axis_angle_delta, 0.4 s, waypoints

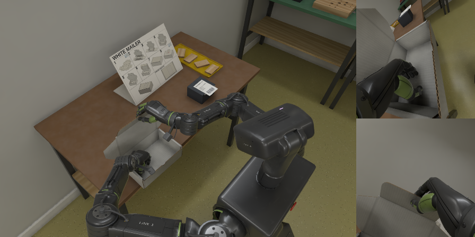R 565 11 1136, 69 28 -67, 70 -2 71, 0, tips 16 40 123, 17 53 125, 5 52 125, -14 50 122, -28 52 110. L 509 72 877, 1 -1 -100, -38 93 -2, 34, tips 16 -26 123, 21 -74 125, 4 -75 125, -13 -77 121, -27 -79 109. Base. Camera -44 455 1984, 44 -49 -76, -75 -66 0

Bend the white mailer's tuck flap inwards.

right position: -2.3 0.1 -4.4; rotation: 0.01 -1.00 -0.04 10.3; thumb: 0.0 -0.1 0.0; index: -0.1 0.1 0.0; middle: 0.0 0.1 0.0; ring: 0.0 0.1 -0.1; little: 0.0 0.1 0.0
left position: -0.3 0.4 -1.2; rotation: 0.83 0.55 -0.12 1.1; gripper: 4.2; thumb: -0.1 0.8 0.1; index: 0.0 -0.1 0.0; middle: 0.0 -0.1 0.1; ring: 0.0 0.1 0.0; little: 0.0 0.0 0.0
base: 0.0 0.0 0.0
